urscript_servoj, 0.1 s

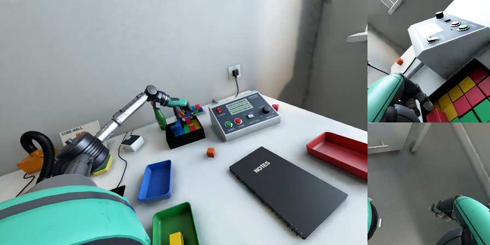R joints 51 109 -111 140 -17 -32 97, 168 -340 517, -33 0 -94, 94 0 -33, 96, tips 15 -12 123, 21 106 124, 4 106 125, -13 107 122, -28 104 102. L joints 72 82 -39 72 113 -66 -55, 594 540 814, 17 1 -99, -81 58 -13, 14, tips 15 -26 124, 16 -66 125, 6 -43 74, -10 -40 65, -21 -39 59. Torso joints 79. Base. Head 48 15. Camera 232 69 1118, 51 72 -48, 69 -67 -28
servoj([0.8881, 1.8990, -1.9454, 2.4442, -0.2906, -0.5628, 1.6981]) # right
rq_move(0) # right
set_thumb([0.015, -0.012, 0.123]) # right
set_index([0.021, 0.106, 0.124]) # right
set_middle([0.004, 0.106, 0.125]) # right
set_ring([-0.013, 0.107, 0.122]) # right
set_little([-0.028, 0.104, 0.102]) # right
servoj([1.2515, 1.4287, -0.6806, 1.2512, 1.9663, -1.1472, -0.9609]) # left
rq_move(219) # left
set_thumb([0.015, -0.026, 0.124]) # left
set_index([0.016, -0.066, 0.125]) # left
set_middle([0.006, -0.043, 0.074]) # left
set_ring([-0.010, -0.040, 0.065]) # left
set_little([-0.021, -0.039, 0.059]) # left
set_torso([0.079])
set_base([0.000, 0.000, 0.0000])
set_head([0.8363, 0.2615])

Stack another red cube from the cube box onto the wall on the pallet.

servoj([1.2342, 1.4260, -0.6846, 1.2473, 1.9743, -1.1287, -0.9744]) # left
rq_move(211) # left
set_thumb([0.015, -0.025, 0.124]) # left
set_index([0.015, -0.069, 0.125]) # left
set_middle([0.006, -0.043, 0.075]) # left
set_ring([-0.010, -0.040, 0.066]) # left
set_little([-0.021, -0.039, 0.060]) # left
set_base([0.000, 0.000, 0.0005])
set_head([0.8348, 0.2635])
